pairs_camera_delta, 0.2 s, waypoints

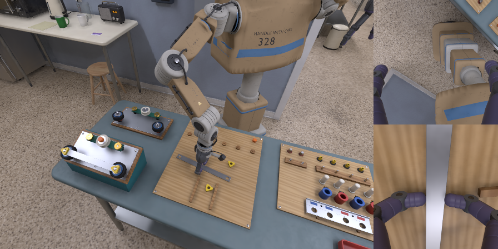R 69 191 891, 0 70 71, -47 63 -62, 21, tips 0 -20 130, 0 18 130. L 647 -324 761, 0 70 71, -93 26 -26, 126, tips 0 75 146, 0 -74 147. Base. Camera 1653, 0 -70 -71

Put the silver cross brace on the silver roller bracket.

R: position x=+0 y=+2 z=+3 rotation rx=+0.0 ry=+0.0 rz=+0.1 grip=-2 thumb thumb_x=+0 thumb_y=+0 thumb_z=+0 index index_x=+0 index_y=-1 index_z=+0 | L: position x=+0 y=+0 z=+0 | base forward=+0 left=+0 turn_left=+0.0
